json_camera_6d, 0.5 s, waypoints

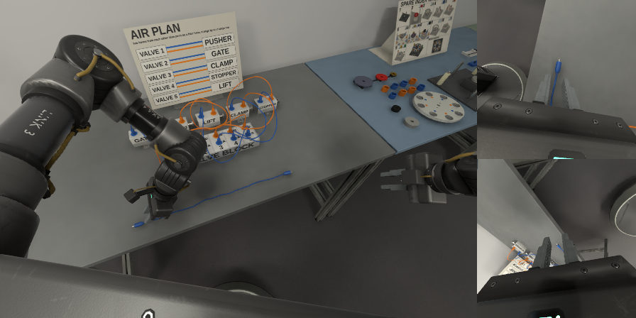R 399 59 580, -22 15 96, -7 98 -17, 22. L -271 169 651, -54 65 54, -36 -75 55, 22. Base. Camera 673, 0 -59 -81
{"right": {"position": [0.399, 0.059, 0.580], "rotation": [0.972, 0.101, 0.210, -0.066, 0.983, -0.169], "gripper": 0.022}, "left": {"position": [-0.271, 0.169, 0.651], "rotation": [-0.766, -0.105, -0.635, -0.355, -0.754, 0.553], "gripper": 0.022}, "base": [0.000, 0.000, 0.000]}

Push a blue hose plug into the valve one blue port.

{"right": {"position": [0.398, 0.059, 0.580], "rotation": [0.973, 0.101, 0.210, -0.066, 0.983, -0.169], "gripper": 0.022}, "left": {"position": [-0.300, 0.184, 0.656], "rotation": [-0.766, -0.104, -0.634, -0.355, -0.753, 0.553], "gripper": 0.022}, "base": [0.000, 0.000, -0.001]}
